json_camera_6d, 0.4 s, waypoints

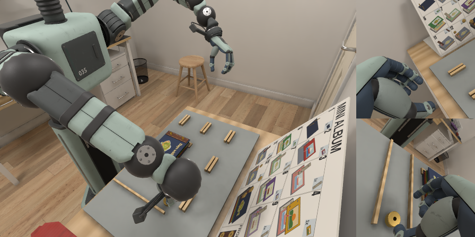R -35 188 516, 8 77 64, -43 -55 72, 34, tips 14 10 100, 15 73 103, 4 40 81, -8 34 55. L 148 -179 739, -16 94 31, -83 -30 48, 30, tips 13 -18 104, 18 -61 105, 3 -61 105, -11 -61 102. Base. Camera 534, -8 -77 -63
{"right": {"position": [-0.035, 0.188, 0.516], "rotation": [-0.899, 0.330, -0.288, -0.431, -0.548, 0.717], "gripper": 0.034, "thumb": [0.014, 0.010, 0.100], "index": [0.015, 0.073, 0.103], "middle": [0.004, 0.040, 0.081], "ring": [-0.008, 0.034, 0.055]}, "left": {"position": [0.148, -0.179, 0.739], "rotation": [-0.540, 0.180, -0.822, -0.826, -0.301, 0.477], "gripper": 0.030, "thumb": [0.013, -0.018, 0.104], "index": [0.018, -0.061, 0.105], "middle": [0.003, -0.061, 0.105], "ring": [-0.011, -0.061, 0.102]}, "base": [0.000, 0.000, 0.000]}

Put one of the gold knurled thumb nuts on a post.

{"right": {"position": [-0.035, 0.188, 0.516], "rotation": [-0.899, 0.330, -0.288, -0.430, -0.549, 0.717], "gripper": 0.081, "thumb": [0.013, -0.010, 0.103], "index": [0.020, 0.089, 0.104], "middle": [0.005, 0.089, 0.105], "ring": [-0.008, 0.034, 0.055]}, "left": {"position": [0.148, -0.179, 0.739], "rotation": [-0.540, 0.180, -0.822, -0.826, -0.301, 0.477], "gripper": 0.030, "thumb": [0.013, -0.018, 0.104], "index": [0.018, -0.060, 0.105], "middle": [0.003, -0.061, 0.105], "ring": [-0.011, -0.061, 0.102]}, "base": [0.000, 0.000, 0.000]}
